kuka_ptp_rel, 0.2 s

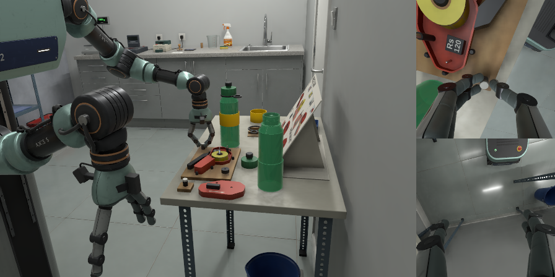R joints 27 0 88 0 -115 -90, 544 -237 164, 0 0 -100, 0 100 0, 126, tips 0 -75 146, 12 74 147, -12 74 147. L joints -10 50 88 50 -79 23, 372 514 39, 0 0 -100, -91 -42 0, 11, tips 0 15 146, 12 -12 146, -12 -15 147. Torso joints 835. Base. Camera 884 -638 536, -36 86 -36, 93 37 -5

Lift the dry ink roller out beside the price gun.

L: PTP_REL {A1 -0.03, A2 0.02, A3 0.05, A4 0.00, A5 0.00, A6 0.04}
L: GRIP(26.9)
L: SET_thumb({thumb_x 0.0, thumb_y 5.9, thumb_z 0.1})
L: SET_index({index_x 0.0, index_y -9.0, index_z -0.1})
L: SET_middle({middle_x 0.0, middle_y -6.1, middle_z -0.1})
